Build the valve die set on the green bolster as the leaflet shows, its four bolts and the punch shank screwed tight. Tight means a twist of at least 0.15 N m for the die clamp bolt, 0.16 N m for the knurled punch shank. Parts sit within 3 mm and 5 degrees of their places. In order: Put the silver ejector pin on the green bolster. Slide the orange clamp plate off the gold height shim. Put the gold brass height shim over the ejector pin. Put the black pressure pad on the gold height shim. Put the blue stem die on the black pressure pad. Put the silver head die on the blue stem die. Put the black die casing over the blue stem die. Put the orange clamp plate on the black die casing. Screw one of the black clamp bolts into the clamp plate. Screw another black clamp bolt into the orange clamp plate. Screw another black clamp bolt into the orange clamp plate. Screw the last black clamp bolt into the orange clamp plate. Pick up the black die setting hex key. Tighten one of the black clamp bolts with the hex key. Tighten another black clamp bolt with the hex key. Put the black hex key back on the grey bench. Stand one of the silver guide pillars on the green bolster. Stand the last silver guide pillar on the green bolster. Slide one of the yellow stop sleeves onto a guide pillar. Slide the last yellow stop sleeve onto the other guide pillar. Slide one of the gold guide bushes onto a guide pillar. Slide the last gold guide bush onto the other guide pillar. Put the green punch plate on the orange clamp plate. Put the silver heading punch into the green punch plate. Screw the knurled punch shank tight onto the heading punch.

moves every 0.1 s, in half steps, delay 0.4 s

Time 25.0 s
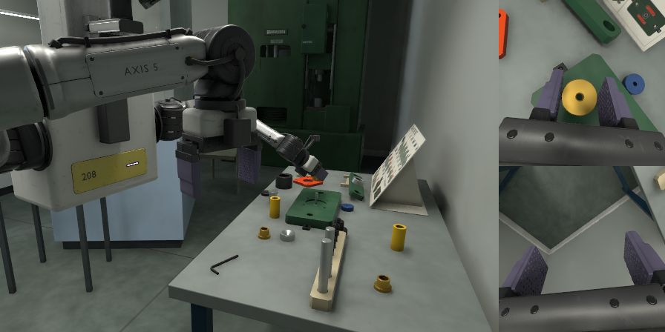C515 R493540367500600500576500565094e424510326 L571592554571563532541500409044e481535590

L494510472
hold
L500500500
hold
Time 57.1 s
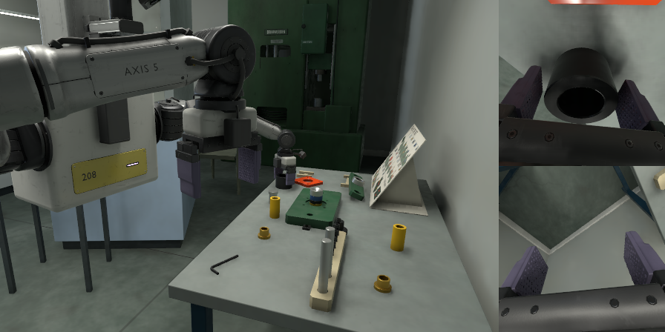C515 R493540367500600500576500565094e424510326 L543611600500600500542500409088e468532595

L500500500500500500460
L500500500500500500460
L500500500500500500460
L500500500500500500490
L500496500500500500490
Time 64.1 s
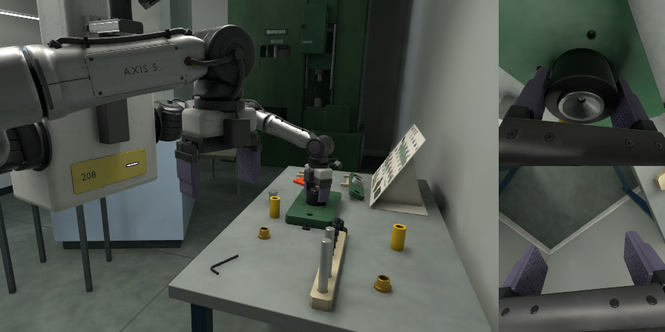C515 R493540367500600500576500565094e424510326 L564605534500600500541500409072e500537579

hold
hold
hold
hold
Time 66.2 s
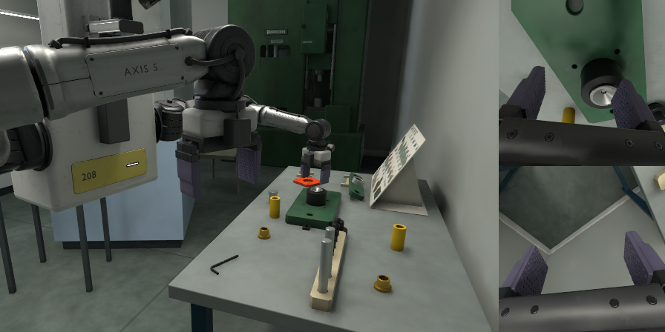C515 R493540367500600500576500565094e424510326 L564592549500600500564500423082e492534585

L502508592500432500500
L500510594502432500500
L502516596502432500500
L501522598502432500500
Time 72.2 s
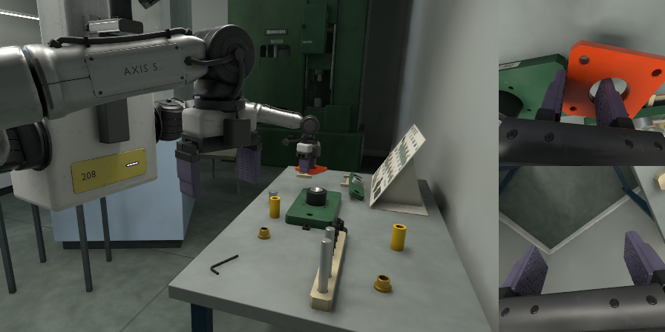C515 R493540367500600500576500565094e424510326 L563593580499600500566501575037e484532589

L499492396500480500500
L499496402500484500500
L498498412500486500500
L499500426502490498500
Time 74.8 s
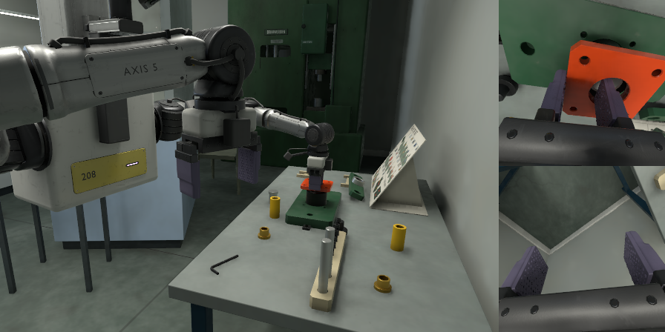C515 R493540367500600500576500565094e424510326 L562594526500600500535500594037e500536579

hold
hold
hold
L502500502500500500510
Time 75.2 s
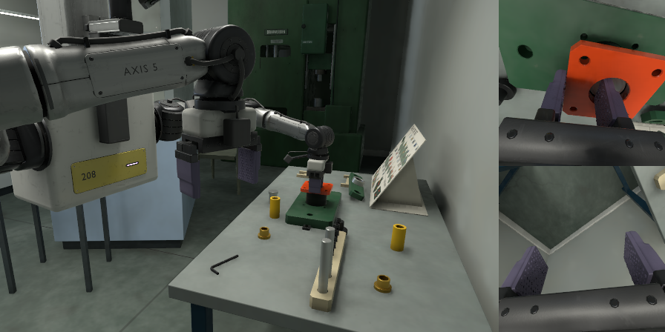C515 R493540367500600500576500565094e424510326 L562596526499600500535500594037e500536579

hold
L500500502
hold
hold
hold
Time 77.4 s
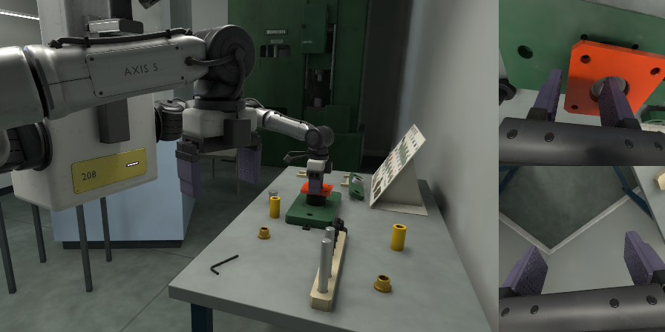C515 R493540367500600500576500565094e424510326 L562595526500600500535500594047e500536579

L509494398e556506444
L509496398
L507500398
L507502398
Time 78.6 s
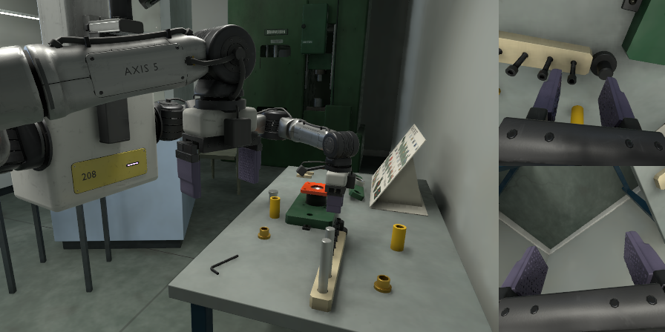C515 R493540367500600500576500565094e424510326 L565592473499600500535500594047e527543545

L500500500500500498488
hold
L500500502500500500500
L500500500
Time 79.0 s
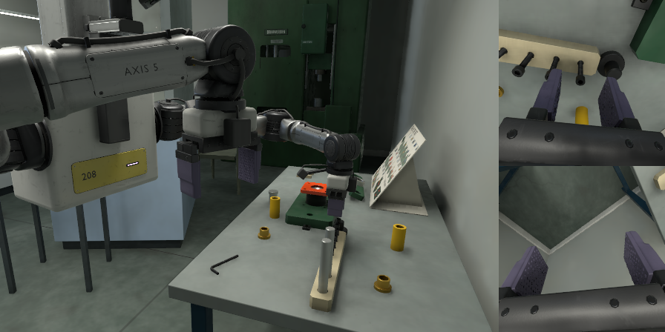C515 R493540367500600500576500565094e424510326 L565593472499600500535500594047e527543544

hold
hold
L500502500
L508512497
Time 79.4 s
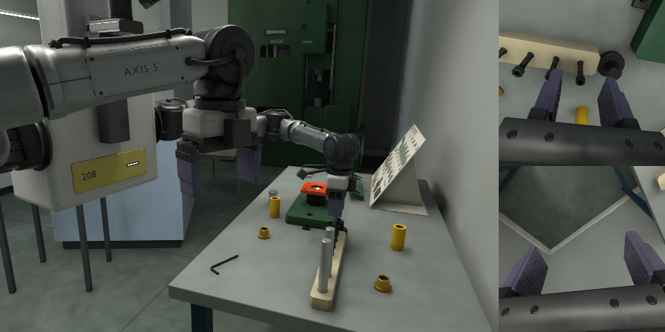C515 R493540367500600500576500565094e424510326 L565593472500600500535500594037e527543544

L516524495e505504488
L512528495e505506488
L506526498e502504494
L500518500
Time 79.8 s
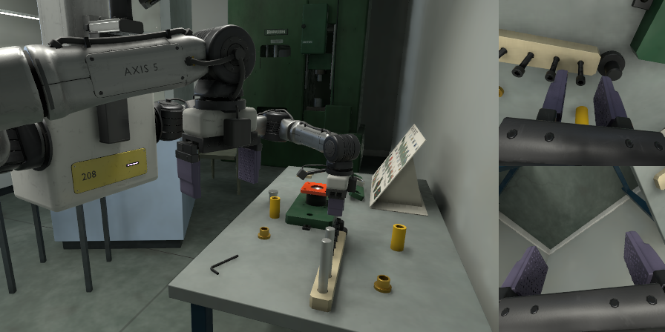C515 R493540367500600500576500565094e424510326 L565593472500600500535500594035e527543544

hold
hold
hold
L500500500500500500465
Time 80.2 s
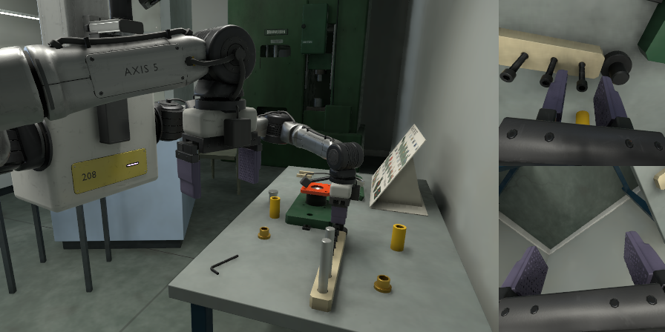C515 R493540367500600500576500565094e424510326 L568599471500600500535500594035e528544542

hold
hold
hold
hold
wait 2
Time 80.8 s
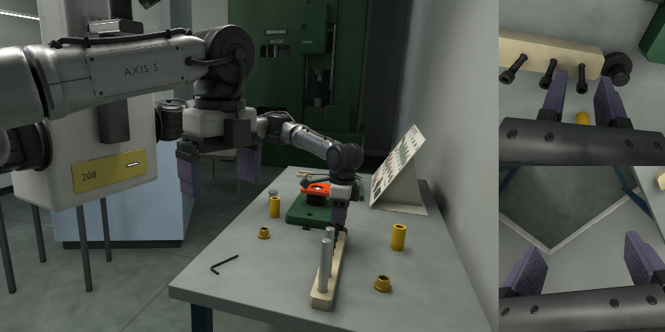C515 R493540367500600500576500565094e424510326 L568599471500600500535500594035e528544542

hold
L500488500
L500468500
L500450504
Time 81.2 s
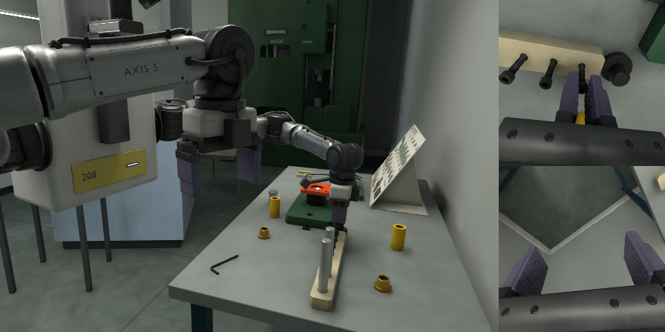C515 R493540367500600500576500565094e424510326 L568599471500600500535500594012e528545542

L499438508500496500500
L498434530500492500500
L494436560500488500500
L490444586500484500500
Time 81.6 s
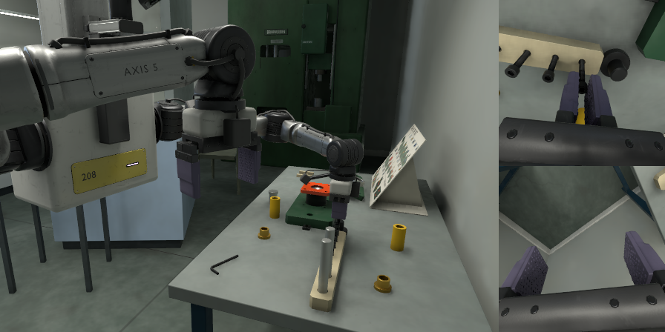C515 R493540367500600500576500565094e424510326 L567595471500600500535500594012e528544542

L487458601500480500500
L487472607500478500500
L487480609500476502500
L486486611500476502500
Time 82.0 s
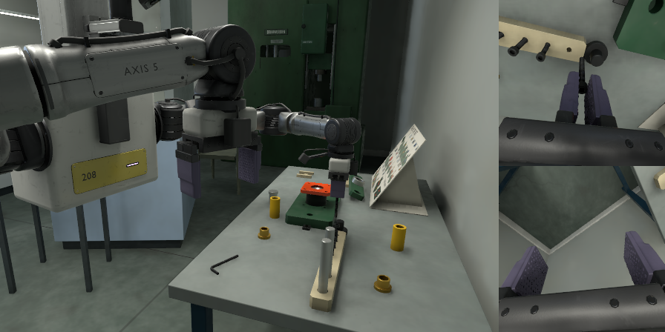C515 R493540367500600500576500565094e424510326 L566580482501600500527500596012e523538552

L486490611500476500500
L484494611502476500500
L484496611502478500500
L487498609500480500500
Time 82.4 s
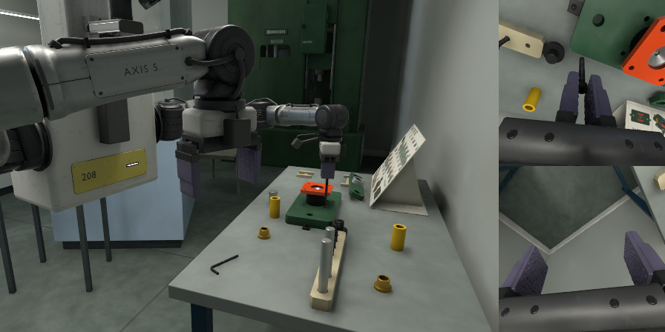C515 R493540367500600500576500565094e424510326 L564575502500600499512501599012e515536565

L489502607500482500500
L490508594500486500500
L491514570500490500500
L495514542
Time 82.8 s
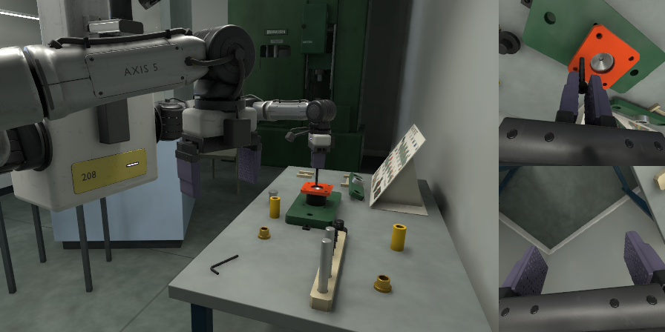C515 R493540367500600500576500565094e424510326 L561574529500600500494500600012e497534581

L499506516
hold
hold
hold
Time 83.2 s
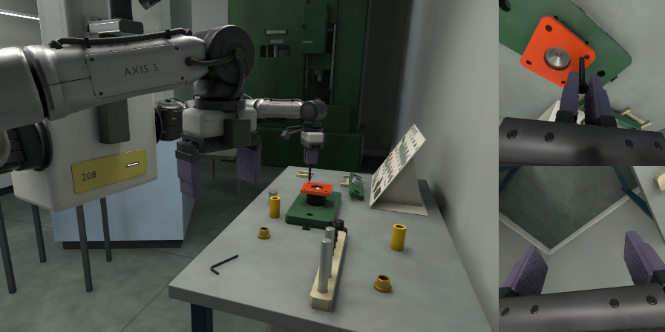C515 R493540367500600500576500565094e424510326 L559576545500600499486501599012e488532587

hold
L500502500
L500504500500500502500
L500506500
L500508498
L500510500
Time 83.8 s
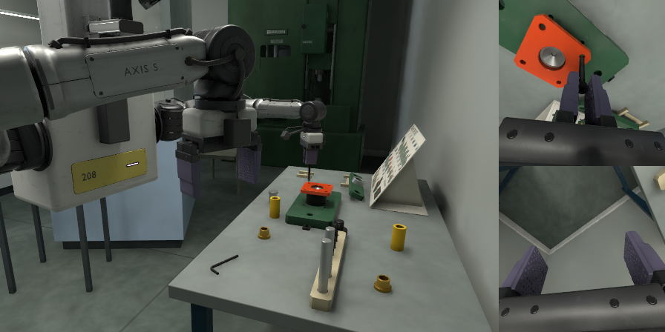C515 R493540367500600500576500565094e424510326 L559577545500600500486501599012e488532587

L500510500
L500508500
L500508500
hold
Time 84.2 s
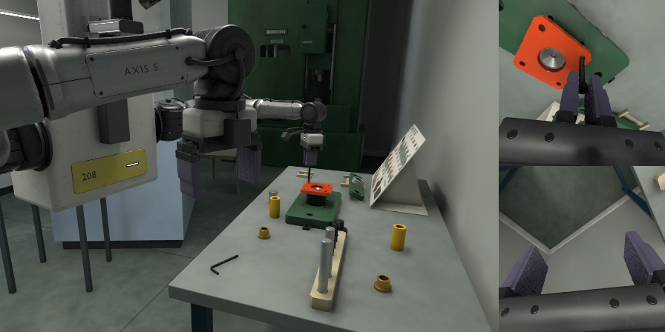C515 R493540367500600500576500565094e424510326 L559578545499600499486500599012e489532587

hold
hold
L500516500
L500532500
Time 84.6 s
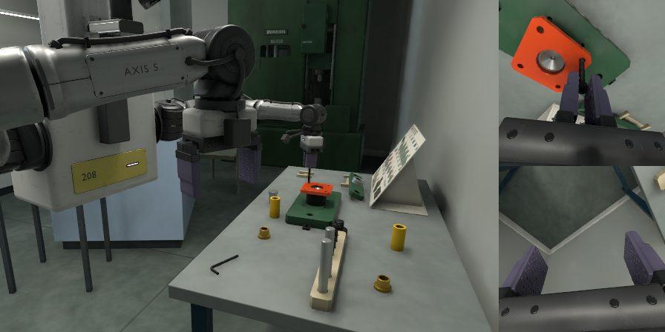C515 R493540367500600500576500565094e424510326 L559580545500600500486500599012e489532587

L500544500
L500546500
L500538500
L498526500
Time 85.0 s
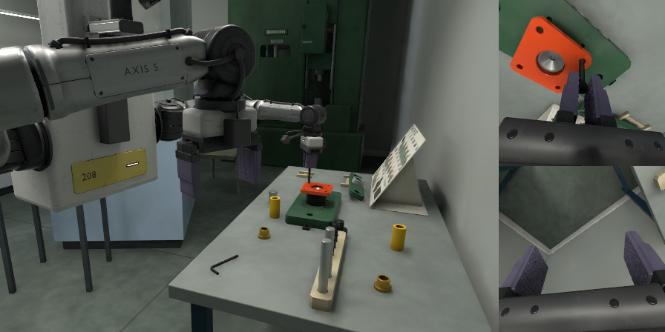C515 R493540367500600500576500565094e424510326 L559581545499600499486500599012e489532587

L500514500
hold
hold
hold
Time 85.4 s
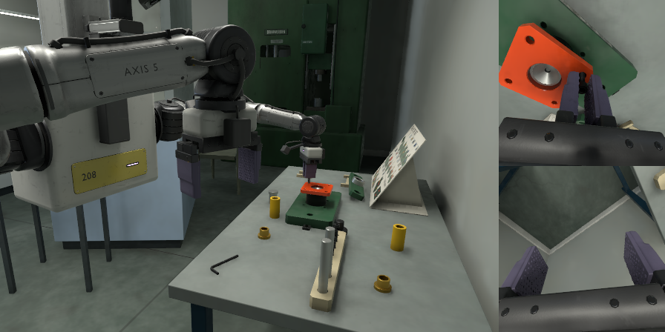C515 R493540367500600500576500565094e424510326 L559591545499600500486500599012e489533586

L500500500
L500502500
L498506500
L498508500
L500508500
hold
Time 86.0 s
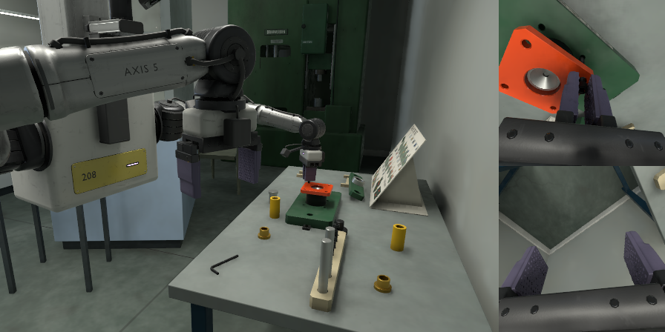C515 R493540367500600500576500565094e424510326 L559592545500600499486500599012e489533586

hold
hold
L500500498500526500500e500506502
L500500498500558498500
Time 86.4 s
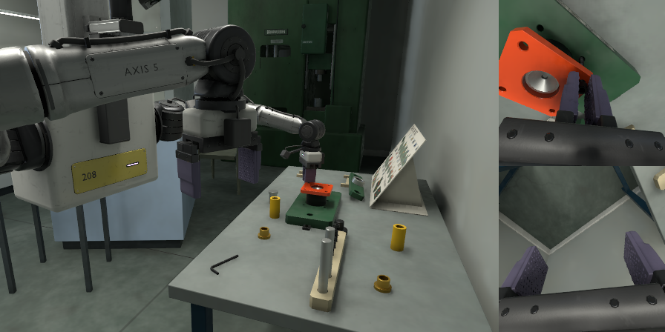C515 R493540367500600500576500565094e424510326 L559593545500600500486500599012e490533586

L500500498500588498500
L500500498500600500500
L500500498500570500500
hold
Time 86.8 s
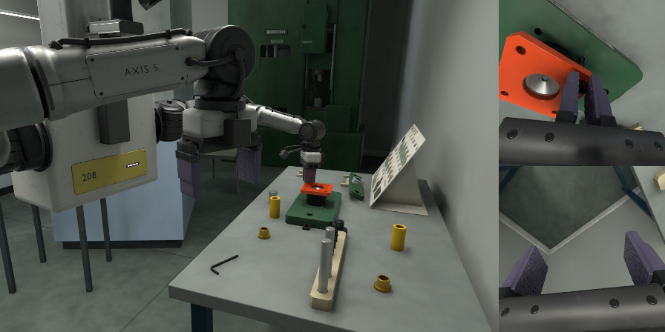C515 R493540367500600500576500565094e424510326 L559593545500600500499500600012e490533586

hold
hold
L500504498500500500510
L498508498500500500504
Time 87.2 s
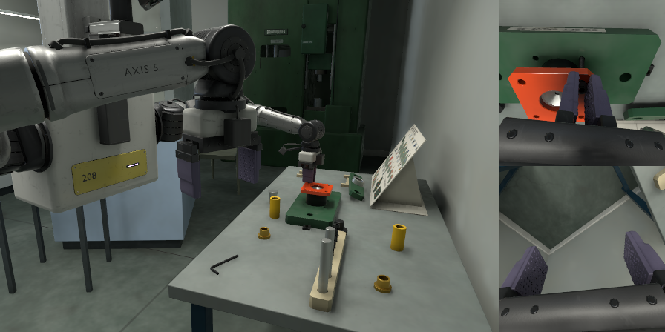C515 R493540367500600500576500565094e424510326 L559593545500600500552500585012e489533586

hold
L500508498
L502508502
L503502510
L493498520
L479498519
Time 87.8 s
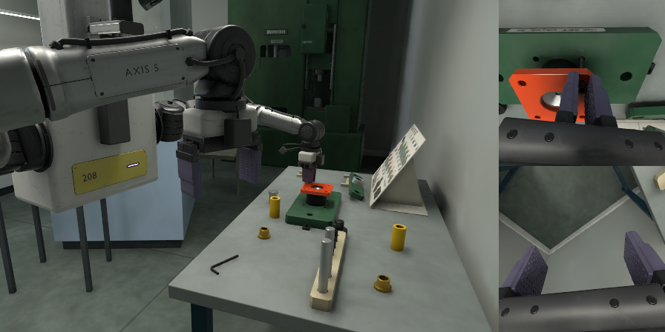C515 R493540367500600500576500565094e424510326 L559594545500600500552500585016e489533586

L473498508
L485498489
L516500469
L545500461
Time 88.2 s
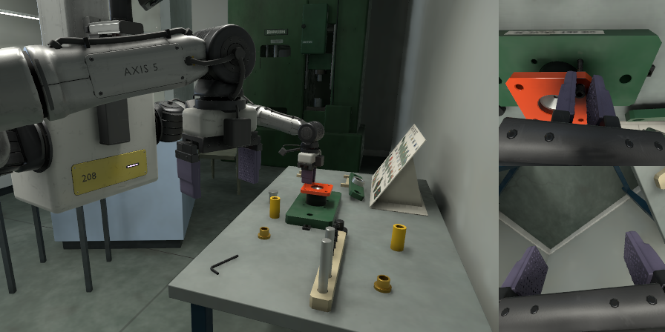C515 R493540367500600500576500565094e424510326 L557595547500600500552500585016e487533587

L546500475
L524500500
L484500525
Re500500498 L453500537e454494527
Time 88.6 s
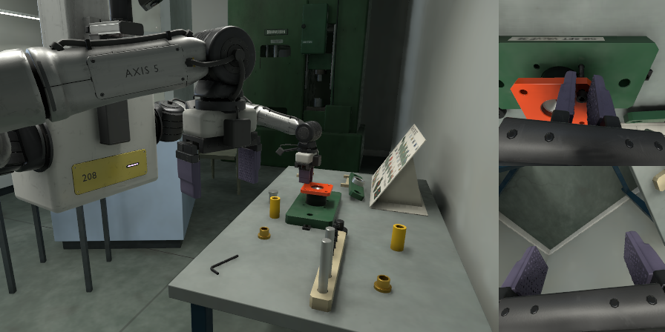C515 R493540368500600500576500565094e424510326 L559594545500600501551499586017e490534586

L454500521
L476500494
L516502471
L545500461
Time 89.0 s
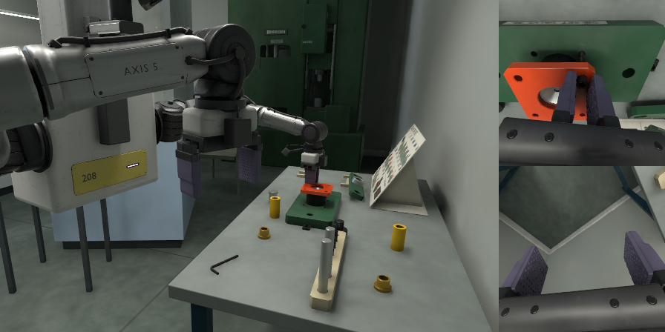C515 R493540367500600500576500565094e424510326 L558594546500600499552500585017e488533587

L546500475
L524500500
L484500525
L454500535
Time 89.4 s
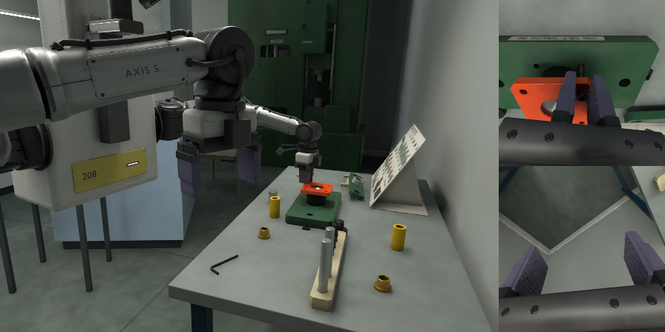C515 R493540368500600500576500565094e424510326 L559594544500600501551499586017e490534586

L454500521
L474500494
L516498469
L547498461
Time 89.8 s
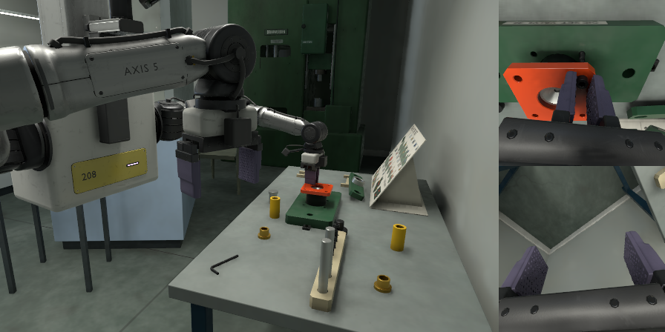C515 R493540367500600500576500565094e424510326 L558595546501600499552500585016e488534587

L546500475
L524500500
L484500525
L453500537
